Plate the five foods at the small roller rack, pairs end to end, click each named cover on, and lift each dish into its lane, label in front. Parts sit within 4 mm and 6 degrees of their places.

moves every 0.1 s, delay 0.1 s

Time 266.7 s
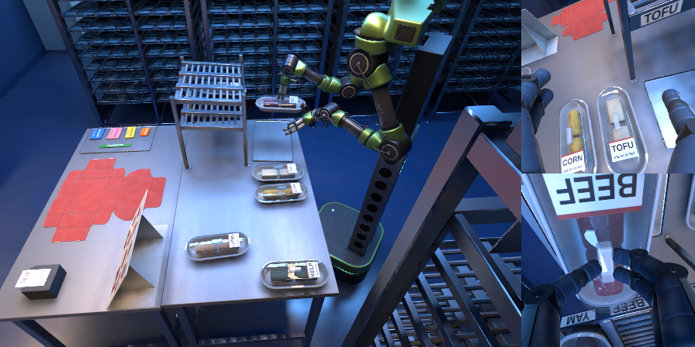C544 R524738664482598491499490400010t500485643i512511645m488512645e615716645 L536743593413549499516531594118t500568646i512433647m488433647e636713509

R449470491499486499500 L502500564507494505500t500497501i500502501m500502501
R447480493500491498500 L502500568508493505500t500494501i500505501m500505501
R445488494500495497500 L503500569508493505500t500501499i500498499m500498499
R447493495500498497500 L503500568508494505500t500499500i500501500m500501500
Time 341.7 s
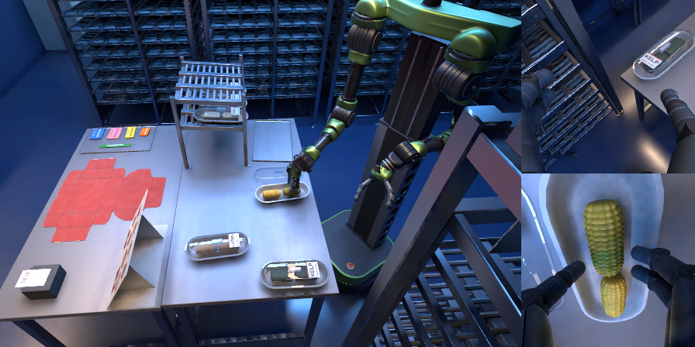C544 R537803543486599495518498402049t500466645i512532646m488532646e602727590 L613742463463550422425534557117t500568646i512434647m488434647e723709535

R449490490
R458493492500503500500
R470495495
R483497498
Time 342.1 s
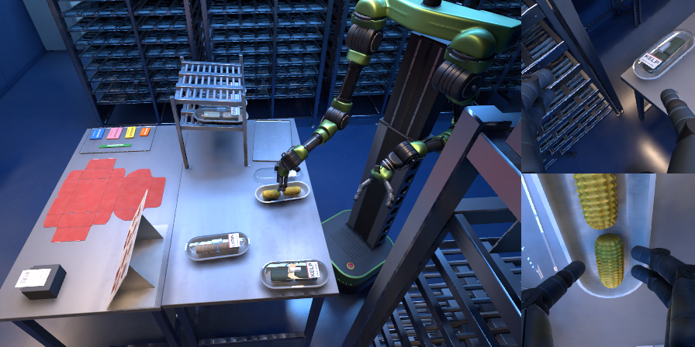C544 R521799539486599496514498401049t500466645i512532646m488532646e592724582 L612742462463551422425534557117t500568646i512434647m488434647e723709535

hold
hold
hold
hold
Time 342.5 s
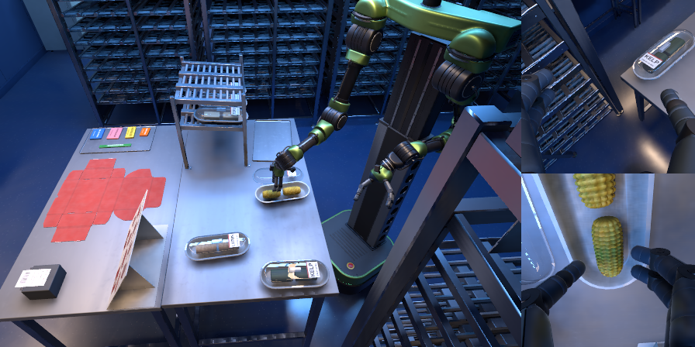C544 R519799539486599496513498401049t500466645i512532646m488532646e590724581 L613742463463551422425534557117t500568646i512434647m488434647e723709535

hold
R496506499
R492515498
R490527498
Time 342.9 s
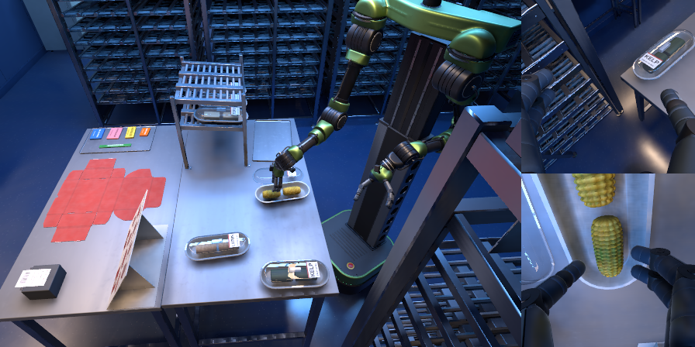C544 R518801539486599496513498401049t500466645i512532646m488532646e589723580 L613742462463551422425534557117t500568646i512434647m488434647e723709535

R490535498
R494535499500501501500
R497528500
R500517501
